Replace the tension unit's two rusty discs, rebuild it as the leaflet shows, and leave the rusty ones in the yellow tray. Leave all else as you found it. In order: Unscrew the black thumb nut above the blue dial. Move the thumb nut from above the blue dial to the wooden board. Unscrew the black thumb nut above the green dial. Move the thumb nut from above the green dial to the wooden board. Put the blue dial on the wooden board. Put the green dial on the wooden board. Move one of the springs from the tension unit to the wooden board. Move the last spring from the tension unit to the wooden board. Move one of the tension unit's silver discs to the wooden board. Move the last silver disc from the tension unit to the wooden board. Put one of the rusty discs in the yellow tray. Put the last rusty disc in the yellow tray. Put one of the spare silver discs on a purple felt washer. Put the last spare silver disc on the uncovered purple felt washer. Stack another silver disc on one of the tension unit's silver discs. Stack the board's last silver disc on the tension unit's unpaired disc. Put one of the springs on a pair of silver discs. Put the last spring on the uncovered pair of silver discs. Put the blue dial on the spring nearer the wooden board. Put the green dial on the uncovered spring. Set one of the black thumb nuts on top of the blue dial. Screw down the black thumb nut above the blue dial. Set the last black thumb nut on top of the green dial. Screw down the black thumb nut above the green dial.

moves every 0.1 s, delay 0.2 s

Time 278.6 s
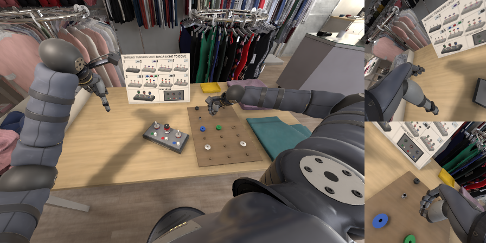C548 R545624372500600500476500597007t515536624i524558625m507558625r490542560l479540554e617558304 L425579344500600500547500412096t515512623i521394624m504394625r487393622l472396602e408584269

R509511502
R505507502
R502504501
hold
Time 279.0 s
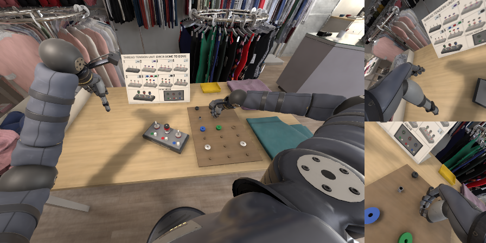C548 R550630373500600500476500597006t515536624i524558625m507558625r490542560l479540554e618558303 L425579344500600500547500412096t515512623i521394624m504394625r487393622l472396602e407584269

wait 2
R500501500
R500502500
R500503500
R500503500
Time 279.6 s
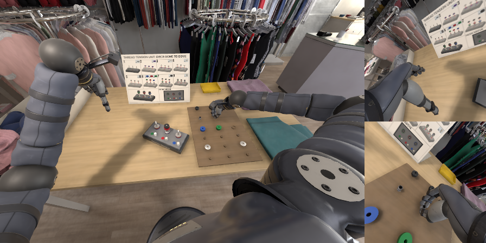C548 R550631373500600500476500597006t515536624i524558625m507558625r490542560l479540554e618558303 L425579344500600500547500412096t515512623i521394624m504394625r487393622l472396602e408584269

hold
hold
hold
Rt501502500i499498500m500499500
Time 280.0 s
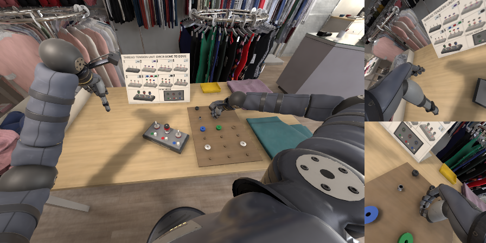C548 R550632373500600500476500597006t515536624i524558625m507558625r490542560l479540554e617559303 L425579344500600500547500412096t515512623i521394624m504394625r487393622l472396602e408584269

Rt500499500i500499500m500499500
Rt500499500i500502500m500502500
Rt500497500i500503500m500503500
Rm500503500
Ri500502500r500500501l500500501
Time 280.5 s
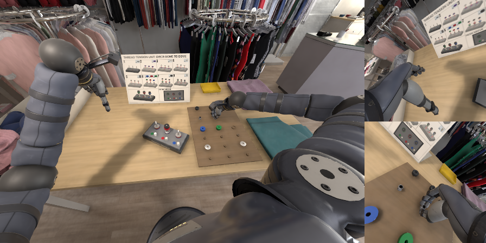C548 R550632373500600500476500597008t515535624i524558625m507558625r490542560l479540554e617559303 L425579344500600500547500412096t515512623i521394624m504394625r487393622l472396602e408584269

Rt500499500m500501500r500500502l500499502
Rt500499500i500501500l500498503
Rt500493500i500507500m500506500r500500502
Rr500500502l500500502
Rl500500502
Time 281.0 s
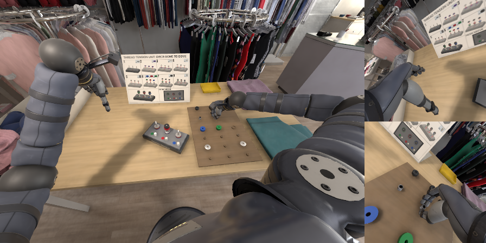C548 R550632373500600500476500597014t515533624i524561625m507562625r490542561l479539556e617559303 L425579344500600500547500412096t515512623i521394624m504394625r487393622l472396602e408584269

Rr500500502
hold
hold
Rr500499501
hold
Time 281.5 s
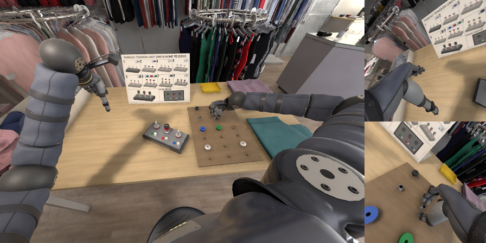C548 R550632373500600500476500597027t515526624i524568625m507567625r490541565l478539559e617559303 L425579344500600500547500412096t515512623i521394624m504394625r487393622l472396602e408584269

hold
R500497500r500499501e499494501
R500494500
R500490499l500500501
R500487499
R500480500
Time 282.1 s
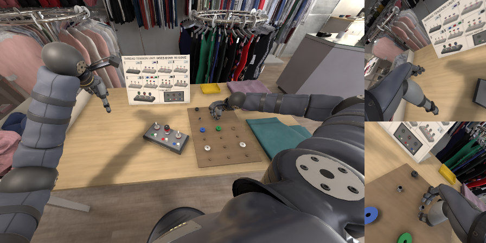C548 R550632373500600500476500597027t515526624i524568625m507567625r490540566l478539559e617559303 L425581344500600500547500412096t515512623i521394624m504394625r487393622l472396602e407585269

R499475499
R494471495
R487471491
R476478485
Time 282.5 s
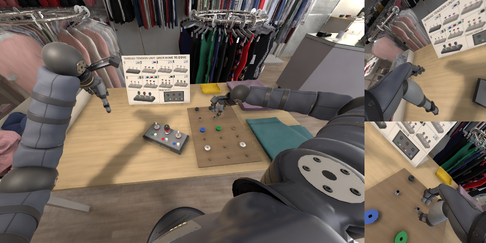C548 R550623373500600500476500597027t515526624i524568625m507567625r490540566l478539560e619558301 L425581344500600500547500412096t515512623i521394624m504394625r487393622l472396602e407585269

R467487479
R464492477
R464495476
R465497474
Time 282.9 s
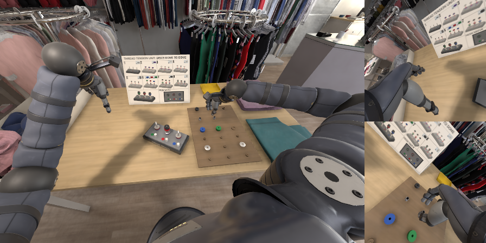C548 R538614365500600500476500597027t515526624i524568625m507567625r490540566l478539560e617557304 L425581344500600500547500412096t515512623i521394624m504394625r487393622l472396602e407585269

R465498474
R464498475e476501526
R463497476e472499528
R464495476
